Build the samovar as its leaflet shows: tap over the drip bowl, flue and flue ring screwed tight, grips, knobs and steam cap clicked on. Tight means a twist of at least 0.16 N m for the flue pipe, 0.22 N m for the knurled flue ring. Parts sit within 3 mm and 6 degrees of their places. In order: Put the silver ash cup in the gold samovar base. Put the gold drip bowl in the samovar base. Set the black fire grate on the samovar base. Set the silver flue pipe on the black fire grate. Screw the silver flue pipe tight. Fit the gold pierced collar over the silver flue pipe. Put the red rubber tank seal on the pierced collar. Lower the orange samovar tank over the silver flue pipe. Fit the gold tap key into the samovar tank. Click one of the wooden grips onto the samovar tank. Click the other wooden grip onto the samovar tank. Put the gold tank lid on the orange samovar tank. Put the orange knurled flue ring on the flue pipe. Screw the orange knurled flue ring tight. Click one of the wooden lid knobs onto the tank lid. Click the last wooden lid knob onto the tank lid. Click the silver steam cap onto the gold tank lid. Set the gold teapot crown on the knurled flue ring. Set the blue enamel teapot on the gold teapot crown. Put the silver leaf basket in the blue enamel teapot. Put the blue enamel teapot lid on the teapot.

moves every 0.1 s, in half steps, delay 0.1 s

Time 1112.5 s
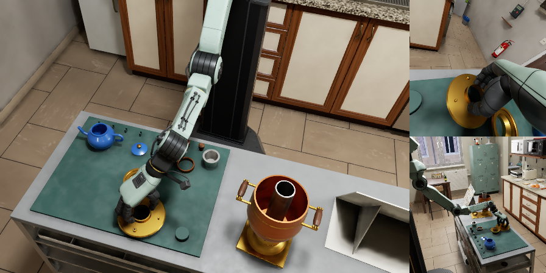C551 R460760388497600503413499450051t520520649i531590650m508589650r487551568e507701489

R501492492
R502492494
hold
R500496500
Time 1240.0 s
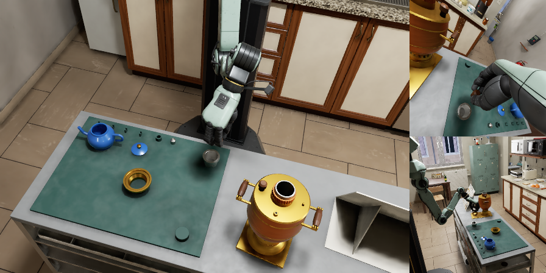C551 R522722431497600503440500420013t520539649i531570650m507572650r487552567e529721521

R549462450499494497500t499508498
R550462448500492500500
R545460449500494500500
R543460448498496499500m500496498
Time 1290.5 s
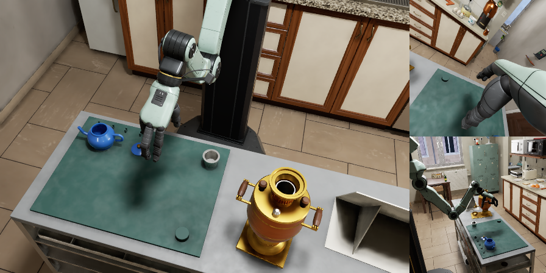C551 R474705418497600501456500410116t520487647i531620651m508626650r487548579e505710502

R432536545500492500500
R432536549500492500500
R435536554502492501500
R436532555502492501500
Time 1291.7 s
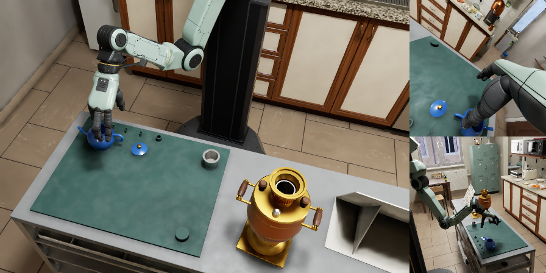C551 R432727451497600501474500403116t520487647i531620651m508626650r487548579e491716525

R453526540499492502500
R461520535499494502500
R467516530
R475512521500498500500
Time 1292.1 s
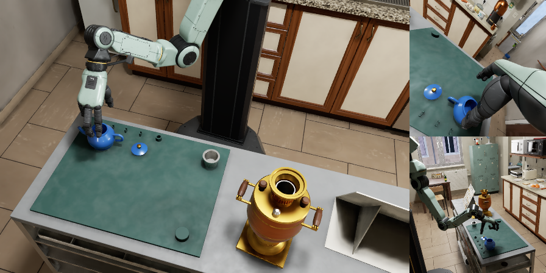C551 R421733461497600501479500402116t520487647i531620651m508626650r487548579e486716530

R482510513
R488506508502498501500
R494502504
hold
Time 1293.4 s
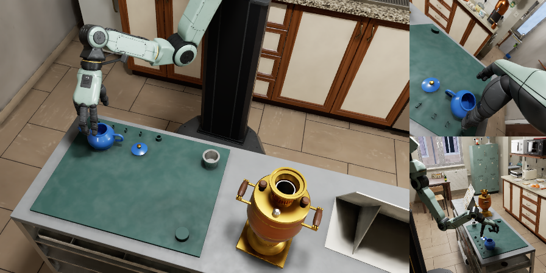C551 R418734463496600501480501402116t520487647i530620651m508626650r487548582e485716531

Rm498500500r497569555
Rr499566528
hold
Rr500518498
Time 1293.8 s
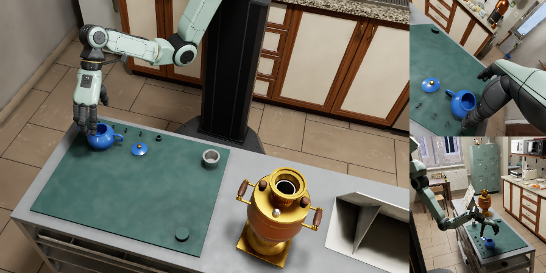C551 R418734463497600501480501402116t520487647i527620651m505626650r484607648e485716531

Rr500511499
hold
hold
R500504500
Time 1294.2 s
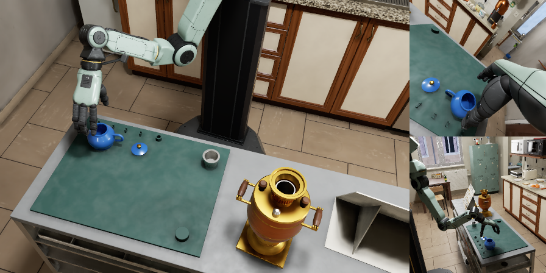C551 R418734463497600501480501402116t520487647i527620651m505626650r484626646e485716531

R498510499
R500520500
R500530500
R500536500
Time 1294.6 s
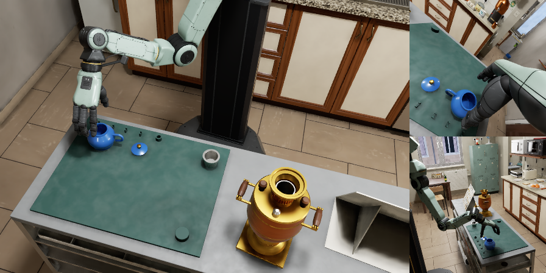C551 R418737463497600501480501402116t520487647i527620651m505626650r484627646e486716531

R500540500
R502542501
R502544501
R501540503
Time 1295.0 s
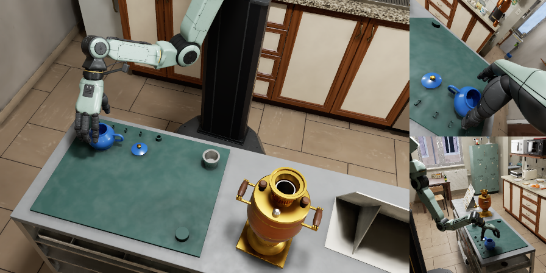C551 R418747463497600502481501402116t520487647i527620651m505626650r484627646e489718533

R501532503
R499524502
R499518502
R499512502
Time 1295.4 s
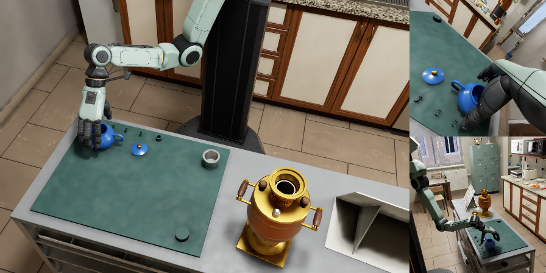C551 R418753463497600501481501402116t520487647i527620651m505626650r484627646e490719534

R500506500
R500502500
hold
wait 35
R500504500
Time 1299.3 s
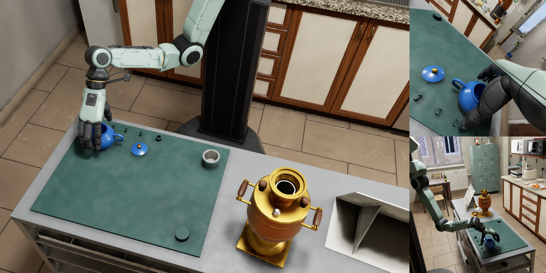C551 R418755463497600501480501402116t520487647i527620651m505626650r484627646e491719534

R500510500
R502516501
R502518501
R500518500
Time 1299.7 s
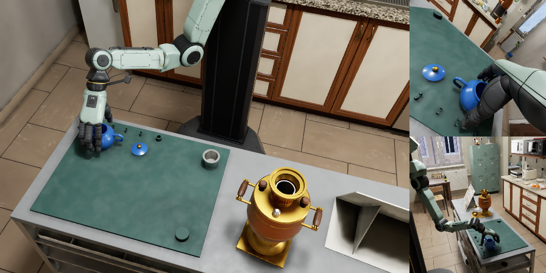C551 R418757463497600501480501402116t520487647i527620651m505626650r484627646e491719535

R498518499
R498514499
R498508499
hold
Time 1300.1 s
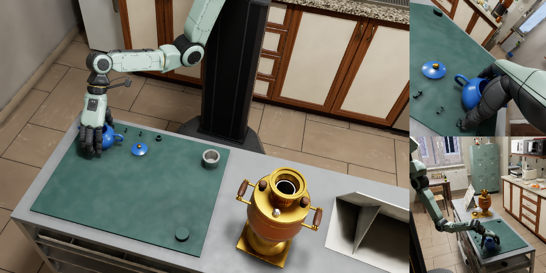C551 R418761463497600501480501402116t520487647i527620651m505626650r484627646e492719535

hold
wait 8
Rt500502501i500503499r500499500
Rt500509501i500500499m500496500r500496500
Rt500509501i500499499m500495500r500495500
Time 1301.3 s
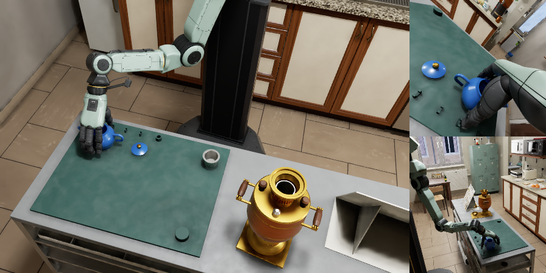C551 R418761463497600501480501402116t520488648i527620651m505626650r484626646e492719535

Ri500500499m500495500
Rt499505500i500507498m500495500r500496500
Rt499505500m500495500r500496500
Rt500506500m500495500r500496500
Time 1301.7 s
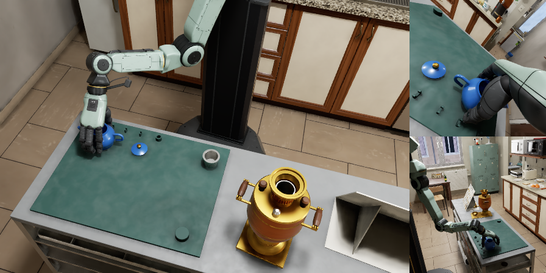C551 R418761463497600501480501402102t520497649i527616652m505620650r484621646e492719535

Rt500501500m500495500r500496500
Rt500499500m500495500r500496500
Rm500495500r500496500
Rt500506501i500499500m500499500r499498500
Rt500513501i500496501m500499500
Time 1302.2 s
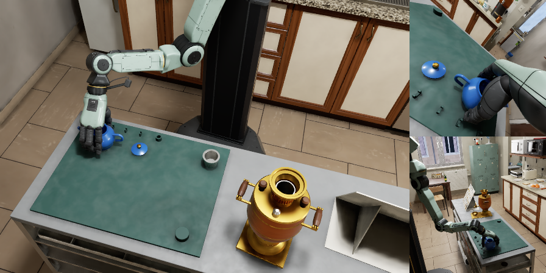C551 R418761463497600501480501402100t520499648i527622650m505613650r484614646e492719535

Rt500519501i500494502m500497500
Rm500495500
Rt500515500m500494500
Rt500513500i500497501m500492500
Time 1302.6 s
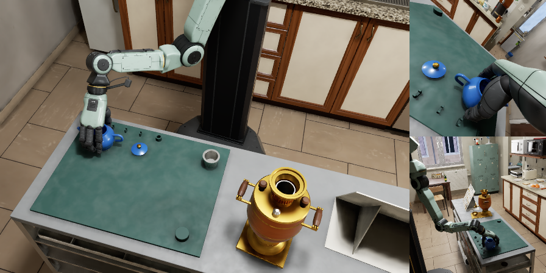C551 R418761463497600502480501402093t520504649i527617652m505615650r483614646e492719535

hold
Ri500496501
Rt500517500i500493501m500491500
Rt500519500
Rm500490500
Rt500520500m501489500r500499500
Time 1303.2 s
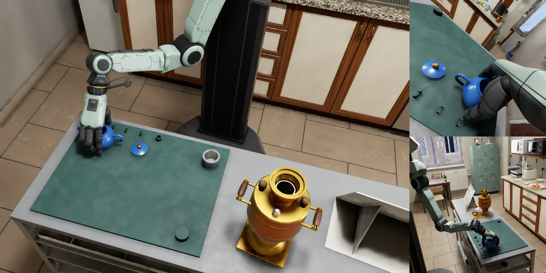C551 R418761463497600502480501402091t520504649i527614652m505615650r483614646e492719535

hold
R500498500
R500494500
R500492500
R498490499
R498488499
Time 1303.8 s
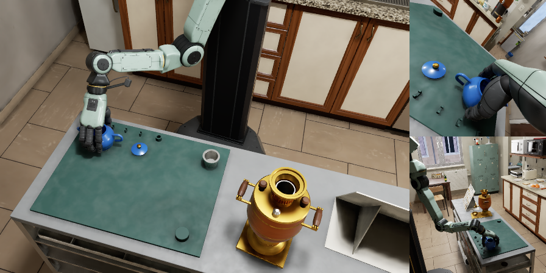C551 R418760463497600502481501402091t520505649i527615652m505615650r483613646e492719535

R500488500
R500486500
R501488498
R502490501
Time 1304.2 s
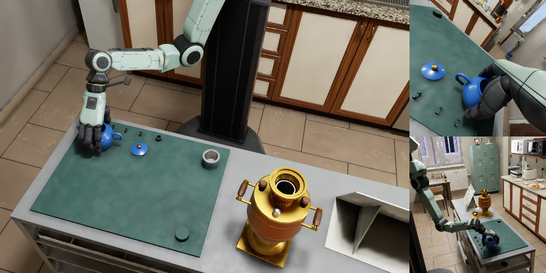C551 R417758463496600501480501402091t520505649i527615652m505615650r483613646e491719534

hold
hold
hold
R501494498
R501488498
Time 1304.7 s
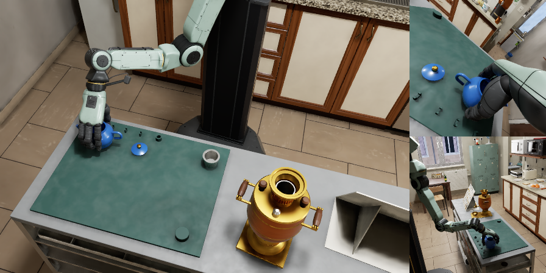C551 R418757463497600501480501402091t520505649i527615652m505615650r483613646e491719534

R501482498
R503476499
R503468497
R504460495
